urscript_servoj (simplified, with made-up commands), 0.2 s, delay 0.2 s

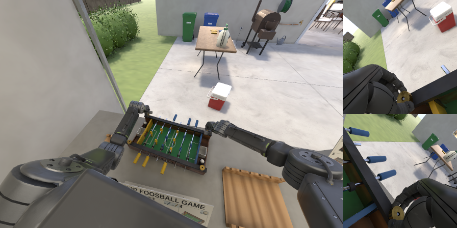R joints 66 19 -102 67 43 -35 54, 604 -44 100, -1 0 -100, 93 38 -1, 18, tips 12 23 104, 20 52 105, 6 54 105, -8 36 47, -18 36 43. L joints 22 23 2 70 15 -57 7, 589 406 101, 0 1 -100, -96 -27 0, 15, tips 19 -25 104, 20 -54 106, 4 -51 105, -8 -36 47, -18 -35 43. Torso joints 859. Base. Camera 127 32 747, 62 24 -75, 36 -93 0
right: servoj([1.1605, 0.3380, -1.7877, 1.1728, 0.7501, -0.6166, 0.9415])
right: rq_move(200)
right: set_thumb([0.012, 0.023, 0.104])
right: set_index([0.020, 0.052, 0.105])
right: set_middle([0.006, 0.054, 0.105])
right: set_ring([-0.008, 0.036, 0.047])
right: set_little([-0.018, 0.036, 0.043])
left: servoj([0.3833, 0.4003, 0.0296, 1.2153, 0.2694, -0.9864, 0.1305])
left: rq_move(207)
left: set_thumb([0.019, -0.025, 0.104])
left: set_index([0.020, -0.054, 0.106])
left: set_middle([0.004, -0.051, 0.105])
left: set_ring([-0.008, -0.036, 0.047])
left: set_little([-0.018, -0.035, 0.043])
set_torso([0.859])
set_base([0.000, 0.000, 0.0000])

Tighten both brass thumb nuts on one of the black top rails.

right: servoj([1.1607, 0.3392, -1.7874, 1.1777, 0.7461, -0.6201, 0.9458])
right: rq_move(246)
right: set_thumb([0.014, 0.037, 0.100])
right: set_index([0.019, 0.044, 0.103])
right: set_middle([0.005, 0.046, 0.102])
right: set_ring([-0.009, 0.036, 0.047])
right: set_little([-0.018, 0.035, 0.043])
left: servoj([0.3808, 0.4018, 0.0309, 1.2168, 0.2756, -0.9858, 0.1269])
left: rq_move(254)
left: set_thumb([0.007, -0.051, 0.092])
left: set_index([0.018, -0.039, 0.100])
left: set_middle([0.004, -0.041, 0.100])
left: set_ring([-0.008, -0.036, 0.046])
set_base([0.000, 0.000, -0.0011])
